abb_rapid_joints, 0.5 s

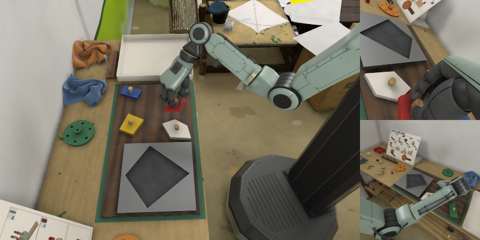R joints 49 19 93 35 -97 -62, 511 -315 102, -1 0 -100, 93 38 -1, 7, tips 20 44 148, 31 71 150, 8 70 149, -13 50 68. Torso joints 655. Camera 695 332 876, -17 -57 -80, -96 29 0
MoveAbsJ [49.3,19.2,93.2,34.8,-97.4,-62.1], vmax, fine, tool0;
g_MoveTo 7.0;
Set_thumb [19.9,44.4,147.5];
Set_index [30.9,71.2,149.5];
Set_middle [8.1,69.7,148.8];
Set_ring [-13.3,50.4,68.0];
Set_torso [655.0];

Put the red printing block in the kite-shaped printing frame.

MoveAbsJ [33.6,11.2,104.9,12.7,-81.3,-19.0], vmax, fine, tool0;
g_MoveTo 0.0;
Set_thumb [21.0,54.8,144.2];
Set_index [29.2,63.0,146.6];
Set_middle [7.4,65.1,147.3];
Set_ring [-13.4,51.7,66.9];
